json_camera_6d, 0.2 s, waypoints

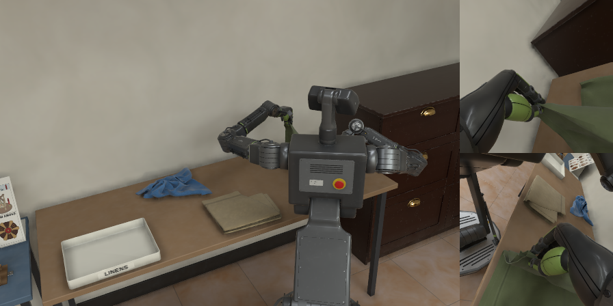R 486 75 2011, 6 89 45, -97 17 -20, 0, tips 15 37 125, 22 52 126, 1 51 126, -13 47 122, -28 49 109. L 319 -160 2317, 29 67 68, -53 70 -47, 0, tips 13 -38 125, 22 -50 126, 5 -51 126, -13 -47 122, -28 -49 109. Base. Camera 1166, -6 -89 -45
{"right": {"position": [0.486, 0.075, 2.011], "rotation": [0.252, 0.426, -0.869, -0.965, 0.171, -0.197], "gripper": 0.000, "thumb": [0.015, 0.037, 0.125], "index": [0.022, 0.052, 0.126], "middle": [0.001, 0.051, 0.126], "ring": [-0.013, 0.047, 0.122], "little": [-0.028, 0.049, 0.109]}, "left": {"position": [0.319, -0.160, 2.317], "rotation": [0.795, 0.230, -0.561, -0.535, 0.702, -0.470], "gripper": 0.000, "thumb": [0.013, -0.038, 0.125], "index": [0.022, -0.050, 0.126], "middle": [0.005, -0.051, 0.126], "ring": [-0.013, -0.047, 0.122], "little": [-0.028, -0.049, 0.109]}, "base": [0.000, 0.000, 0.000]}

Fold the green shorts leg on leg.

{"right": {"position": [0.465, 0.080, 2.004], "rotation": [0.270, 0.425, -0.864, -0.961, 0.177, -0.213], "gripper": 0.000, "thumb": [0.020, 0.074, 0.107], "index": [0.019, 0.032, 0.117], "middle": [0.005, 0.040, 0.120], "ring": [-0.012, 0.047, 0.122], "little": [-0.028, 0.049, 0.109]}, "left": {"position": [0.290, -0.154, 2.308], "rotation": [0.807, 0.221, -0.548, -0.520, 0.706, -0.481], "gripper": 0.000, "thumb": [0.019, -0.075, 0.108], "index": [0.019, -0.031, 0.117], "middle": [0.005, -0.041, 0.121], "ring": [-0.013, -0.048, 0.122], "little": [-0.028, -0.050, 0.109]}, "base": [0.011, -0.011, -0.018]}
